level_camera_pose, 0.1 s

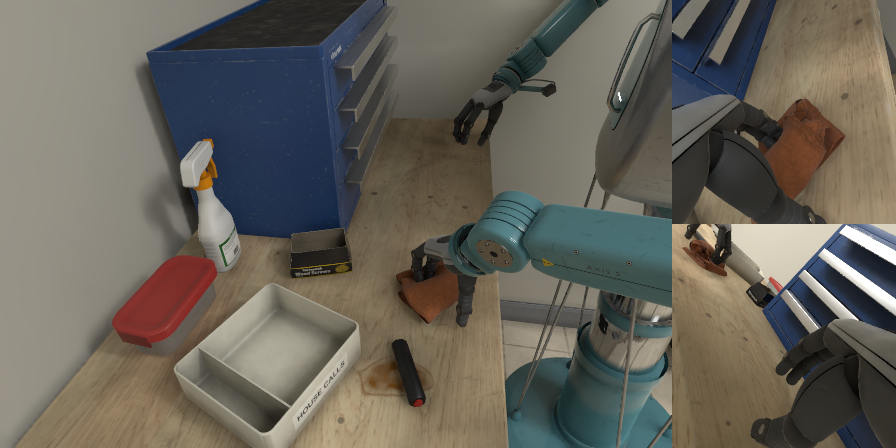R 275 451 942, -33 92 -21, -78 -39 -49, 51, tips 15 14 124, 21 79 125, 4 79 125. L 118 487 486, -8 100 1, 38 4 -93, 85, tips 15 3 125, 21 -97 126, 5 -97 125. Base. Camera 512, -5 57 82, 100 9 0
R569613486467592479422461451051t500500500i500500500m500500500 L530622372492600501538504407085t500500500i500500500m500500500 B500500500

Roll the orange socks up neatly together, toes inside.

Rt500499500i500500501 L529622372492600500538503407083t500497500i500502499m499503500
